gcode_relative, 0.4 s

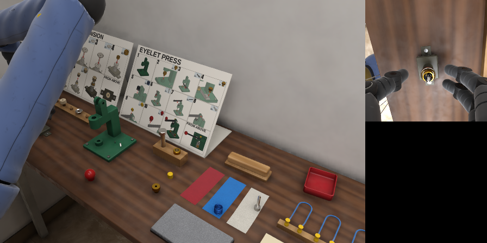R 533 307 65, -1 0 -100, 99 -14 -1, 64, tips 0 -44 177, 15 42 178, -15 43 178. Base. Camera 103 -750 763, 63 51 -58, 63 -78 0

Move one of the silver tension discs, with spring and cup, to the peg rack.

G91 G1 X0.4 Y0.0 Z0.0 A0.1 B-0.1 C0.0 S67.0
M100 (thumb) 0.0 -1.8 1.0
M100 (index) 0.0 2.9 1.0
M100 (middle) 0.0 2.1 1.0
